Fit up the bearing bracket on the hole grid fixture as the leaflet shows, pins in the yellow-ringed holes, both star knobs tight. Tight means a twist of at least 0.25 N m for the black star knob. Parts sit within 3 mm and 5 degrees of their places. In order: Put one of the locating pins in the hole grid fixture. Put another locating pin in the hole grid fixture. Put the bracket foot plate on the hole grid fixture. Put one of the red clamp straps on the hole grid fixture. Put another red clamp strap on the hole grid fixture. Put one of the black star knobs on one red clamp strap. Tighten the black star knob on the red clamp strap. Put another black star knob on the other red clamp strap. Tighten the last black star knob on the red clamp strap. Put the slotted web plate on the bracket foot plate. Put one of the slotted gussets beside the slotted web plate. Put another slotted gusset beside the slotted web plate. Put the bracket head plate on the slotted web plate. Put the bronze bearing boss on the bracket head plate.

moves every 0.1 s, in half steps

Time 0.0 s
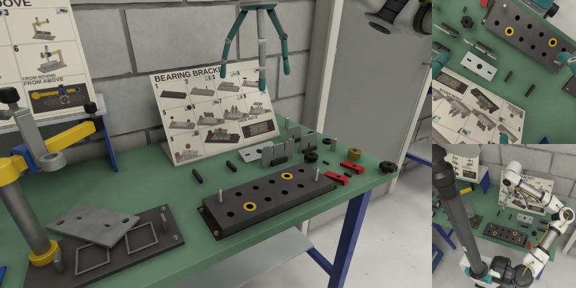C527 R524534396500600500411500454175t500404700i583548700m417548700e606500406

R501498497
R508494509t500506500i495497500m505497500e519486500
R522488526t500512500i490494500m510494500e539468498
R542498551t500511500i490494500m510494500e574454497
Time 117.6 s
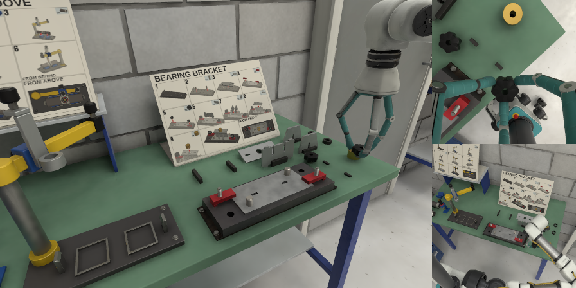C527 R586579380500600500567500425035t500478699i521513699m478513700e672518351

R361476461500468500500e392498576
R372484463500470500500e399496565
R387494468498474501500
R418510476498480501500
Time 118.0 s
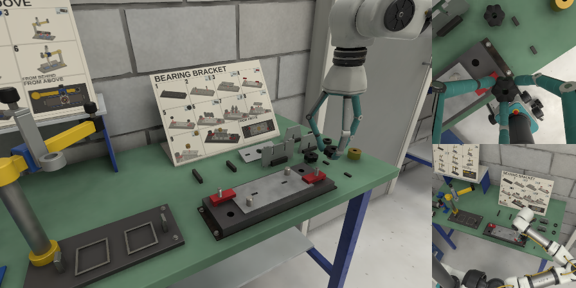C527 R566577375500600500578500437035t500478699i521513699m478513700e655517363

R449522483
R475522490
R490514495501496502500
hold
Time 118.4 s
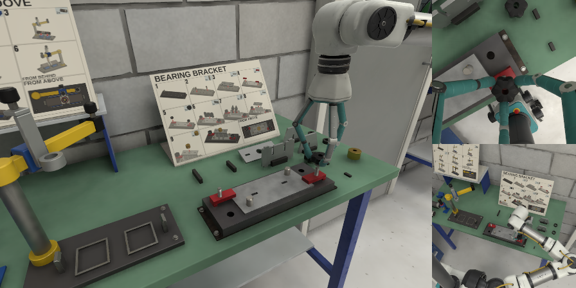C527 R560580373500600499581500441035t500478699i521513699m478513700e650519365

hold
hold
hold
R499500498
R499502498501500497500t500509498i485494496m515493495
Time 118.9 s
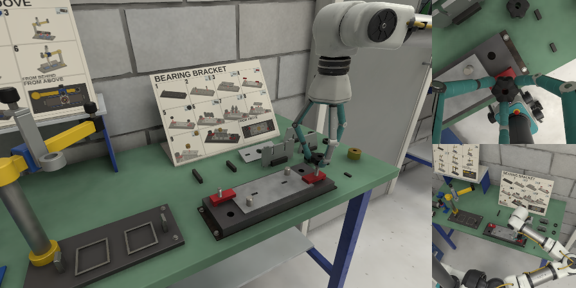C527 R560580373500600500581500442035t500478699i521513699m478513700e650519365

R497504499500500496500
R496506498
R496506498
R498510497
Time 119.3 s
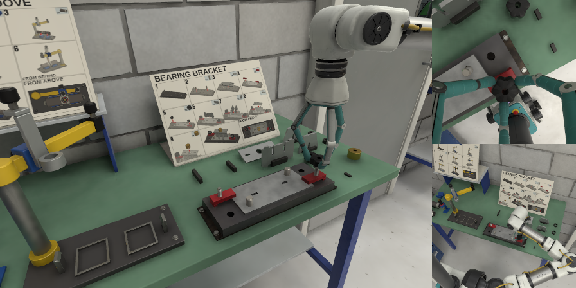C527 R559581373501600499581499442035t500478699i521513699m478513699e649520366

R498510497
R499512498
R499512498
R501514497
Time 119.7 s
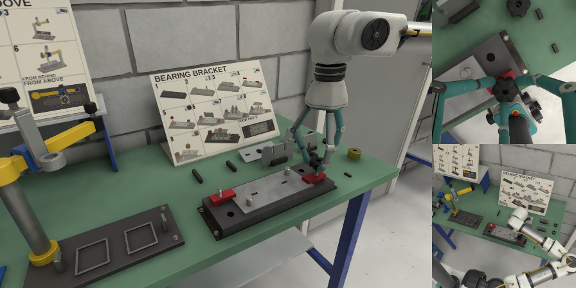C527 R559583374501600500581499442035t500478699i521513699m478513699e649521366

R500514496
R500512496
R498512497t500508498i485493495m516493495
R499512498
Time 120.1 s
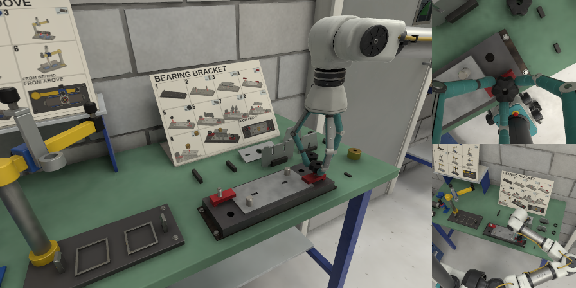C527 R559586373501600500581499442035t500478699i521513699m478513699e649522366

R499510498
hold
hold
R499498498
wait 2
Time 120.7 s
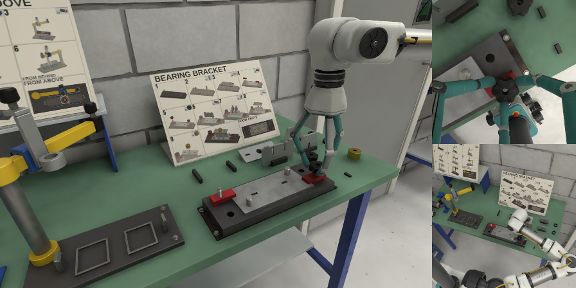C527 R559586374501600500581499442035t500478699i521513699m478513699e649522366

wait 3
Rt500510497i482491494m520491493
Rt500520493i470484488m532484487
R501498497500506500500t500529489i460478481m543478480
R501498497500542500500t500529489i459478480m543478479
R501498497502586499500
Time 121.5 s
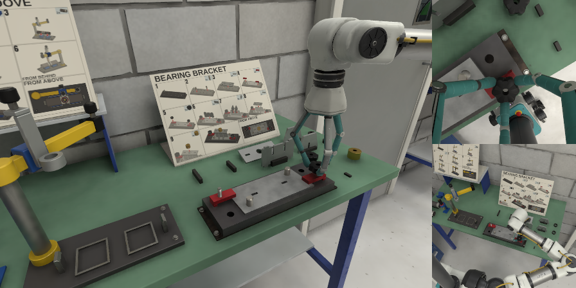C527 R559586374501600499576499435033t500480698i521511699m480514699e649522366

R501498497502622499500i458480480
R501498497502642499500i457481480m541476480
R500498496503650501500e505498497
R500498496503654501500
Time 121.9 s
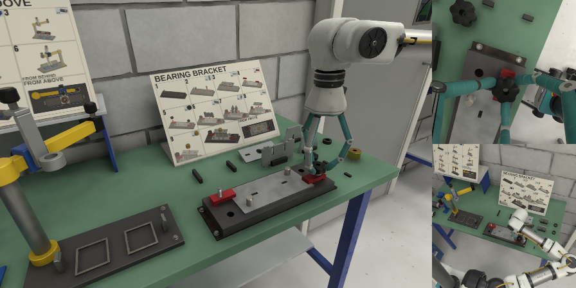C527 R560586374501600499514499401033t500480698i521511699m480514698e649523366

R497498495504654500500i456482480
R497498495502656499500
R497498495502656499500t500528490i456484480e502500499
R495498496502656499500
